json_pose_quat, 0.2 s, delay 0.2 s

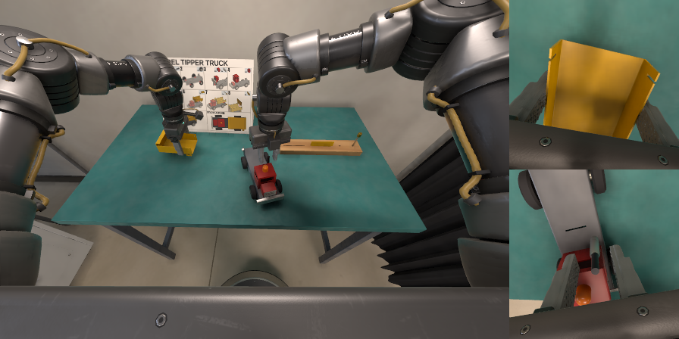R 500 -43 119, 0 -1 -100, 26 -96 1, 36. L 635 291 50, 0 7 -100, -100 3 0, 83. Base. Head 0 52. Camera 126 1 532, 62 0 -79, 0 -100 0
{"right": {"position": [0.500, -0.043, 0.119], "rotation": [0.004, 0.991, 0.133, -0.002], "gripper": 0.036}, "left": {"position": [0.635, 0.291, 0.050], "rotation": [0.027, -0.697, 0.716, 0.025], "gripper": 0.083}, "base": [0.000, 0.000, 0.000], "head": [0.002, 0.906]}

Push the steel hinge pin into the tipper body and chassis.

{"right": {"position": [0.503, -0.049, 0.154], "rotation": [0.005, 0.992, 0.129, 0.007]}, "left": {"position": [0.632, 0.281, 0.097], "rotation": [0.025, -0.726, 0.687, 0.025], "gripper": 0.073}}
